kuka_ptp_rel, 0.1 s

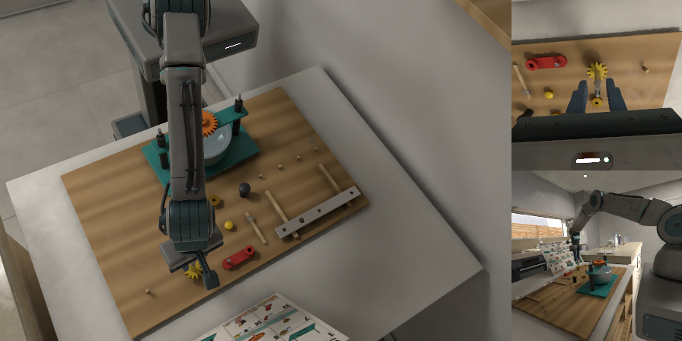R joints 19 59 -5 60 5 61 -26, 686 -240 112, 0 0 -100, 4 -100 0, 28. Torso joints 579. Base. Camera 927 -333 954, -38 33 -87, 50 86 11

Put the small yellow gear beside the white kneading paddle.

PTP_REL {A1 0.01, A2 1.01, A3 0.05, A4 -0.48, A5 0.00, A6 -0.33, A7 0.05}
